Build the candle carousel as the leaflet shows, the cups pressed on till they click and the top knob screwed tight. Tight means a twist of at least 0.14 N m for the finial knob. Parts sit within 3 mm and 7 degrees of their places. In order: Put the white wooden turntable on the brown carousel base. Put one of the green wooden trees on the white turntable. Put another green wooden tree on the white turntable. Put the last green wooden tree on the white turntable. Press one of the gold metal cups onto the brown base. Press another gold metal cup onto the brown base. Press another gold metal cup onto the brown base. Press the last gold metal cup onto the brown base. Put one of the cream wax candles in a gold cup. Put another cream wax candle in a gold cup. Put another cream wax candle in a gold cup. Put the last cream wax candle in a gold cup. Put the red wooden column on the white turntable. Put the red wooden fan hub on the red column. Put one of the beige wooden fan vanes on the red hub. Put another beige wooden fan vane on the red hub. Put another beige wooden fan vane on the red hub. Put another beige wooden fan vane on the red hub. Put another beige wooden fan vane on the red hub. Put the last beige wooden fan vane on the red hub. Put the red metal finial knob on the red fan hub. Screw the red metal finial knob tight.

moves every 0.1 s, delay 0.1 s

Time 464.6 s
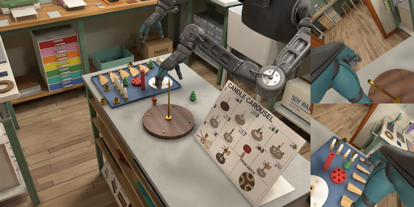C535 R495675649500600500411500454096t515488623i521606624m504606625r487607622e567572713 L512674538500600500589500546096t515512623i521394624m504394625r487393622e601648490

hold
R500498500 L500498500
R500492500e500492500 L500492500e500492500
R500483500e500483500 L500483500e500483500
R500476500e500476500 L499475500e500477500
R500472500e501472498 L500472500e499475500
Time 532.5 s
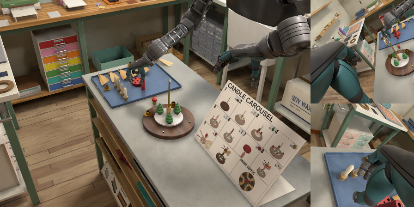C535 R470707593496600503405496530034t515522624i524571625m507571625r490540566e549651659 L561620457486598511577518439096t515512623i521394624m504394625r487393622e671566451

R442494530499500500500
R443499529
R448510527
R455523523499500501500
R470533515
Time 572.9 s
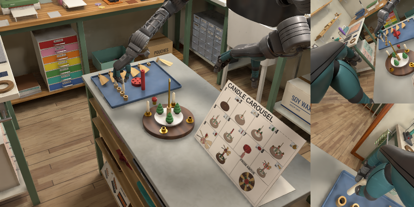C535 R458704585497600499411497454007t515535624i524555625m506557625r490541558e527632672 L561620457486598511577518438096t515512623i521394624m504394625r487393622e671566451

R530494445
R531493446500500499500e501518465
R534493448e502516464
R535493449e505515463
R539494451
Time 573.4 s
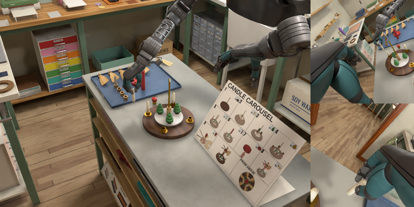C535 R473700557498600499411497454007t515535624i524555625m506557625r490542557e528643654 L560620457486598511577518438096t515512623i521394624m504394625r487393622e671566451

R539493452501500500500
R540493453
R540495454
R540497457500499499500e511508462
R538500460e511505465
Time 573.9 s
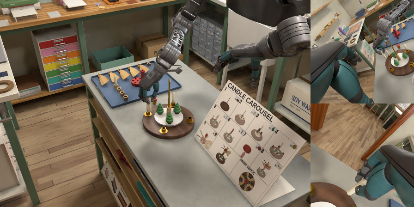C535 R493697532498600500411498454007t515535624i524555625m506557625r490542557e534650634 L561620457486598511577518438096t515512623i521394624m504394625r487393622e671566451

R530507470500500500500e511504472
R522516480
R511518491
R504514497
R500508500
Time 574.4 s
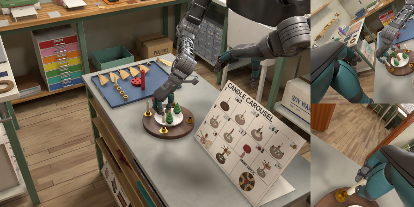C535 R507702518498600500411499454007t515535624i524555625m506557625r490542557e539652621 L561620457486598511577518438096t515512623i521394624m504394625r487393622e671566451

hold
hold
hold
R499503500499500501500
R499507499498500501500
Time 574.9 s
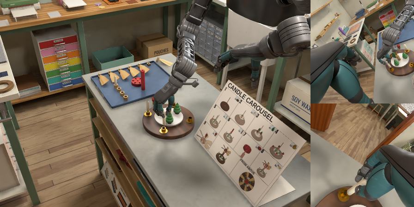C535 R507704518498600500411498454007t515535624i524555625m506557625r490542557e540653621 L561620457486598511577518438096t515512623i521394624m504394625r487393622e671566451

R500510500499500501500
R501510500
R501508500
R500508500
R499512500
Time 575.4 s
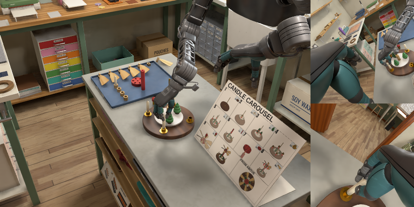C535 R507708518497600498411497454007t515535624i524555625m506557625r490542557e541653621 L561620457486598511577518439096t515512623i521394624m504394625r487393622e671566451

R500515500
R501511500
hold
hold
R500501501
R500500501t500502500i500499500m500499500
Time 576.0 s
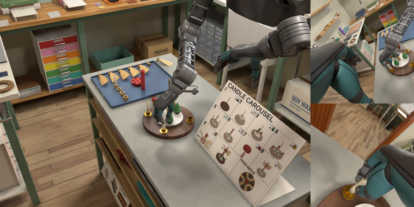C535 R507712517497600498411497454007t515535624i524555625m506557625r490542557e542653621 L560620457486598511577518438096t515512623i521394624m504394625r487393622e671566451

Rt500499500i500501500m500501500
R500499501t500497500i500503500m500503500
R500498500t500495500i500506500m500505500
R500495500t500489500i501514500m500511500r500499504
R500488499t500493500i500511500m500509500r500499505
